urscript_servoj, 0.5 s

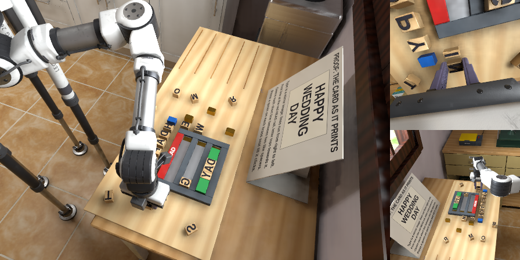R joints -55 102 102 111 -97 -75 -161, 703 6 31, 0 0 -100, 96 28 0, 31. Torso joints 615. Base. Camera 897 -122 710, -28 49 -82, 81 58 7
servoj([-0.9567, 1.7806, 1.7724, 1.9442, -1.6987, -1.3132, -2.8017])
rq_move(182)
set_torso([0.615])
set_base([0.000, 0.000, 0.0000])

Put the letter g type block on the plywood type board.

servoj([-0.9640, 1.7984, 1.7488, 1.9448, -1.7228, -1.3293, -2.7933])
rq_move(163)
